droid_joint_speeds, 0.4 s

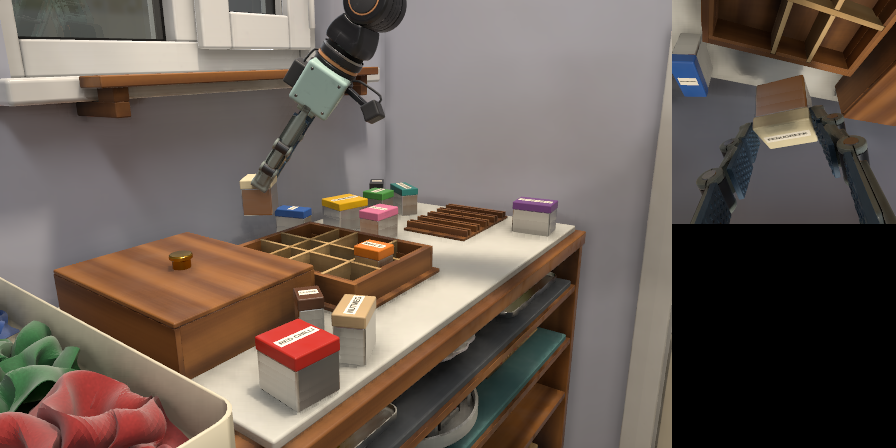R joints 11 38 21 92 -7 17 -25, 718 99 934, 55 21 -81, -50 86 -12, 53. Torso joints 305. Camera 112 669 1080, 62 -74 -27, -77 -64 -3

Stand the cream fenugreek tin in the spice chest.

[0.71, 0.55, 1.02, -0.42, -0.19, 0.83, -1.44, 0.70, -0.001]
